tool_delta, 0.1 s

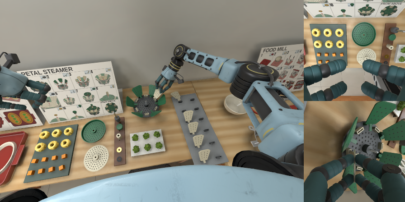R 49 530 420, -45 83 -33, -69 -55 -47, 0, tips 18 -7 131, 19 8 131, -19 7 131, -19 -7 131. L -365 319 192, 0 100 0, 99 0 15, 20, tips 19 18 109, 19 -18 109, -19 -18 109, -19 18 109. Base. Head -9 57. Camera 640, 0 84 54, 100 0 0

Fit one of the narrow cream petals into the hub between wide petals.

R500498502t500505498i500492497m500493497r500507497 L500500500500500500501t500500500i500500500m500500500r500500500 B500500500 E500500
